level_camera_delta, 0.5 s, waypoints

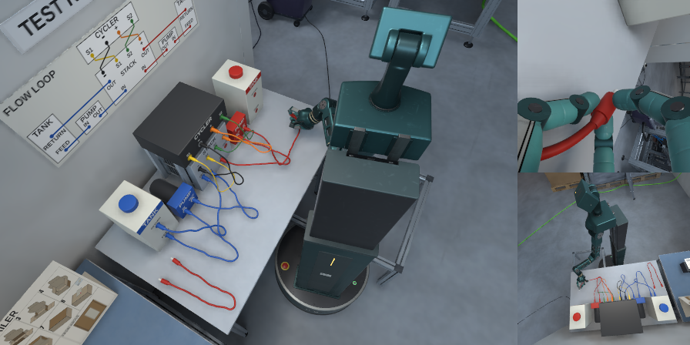R 90 1186 1004, -51 54 67, 31 -61 73, 12, tips 0 -13 150, 16 9 150, -10 6 150. Base. Camera 2055, -6 86 50, 100 6 0

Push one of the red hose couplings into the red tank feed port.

R413503511503472498488t500516491i480488488m522487485 B500500500
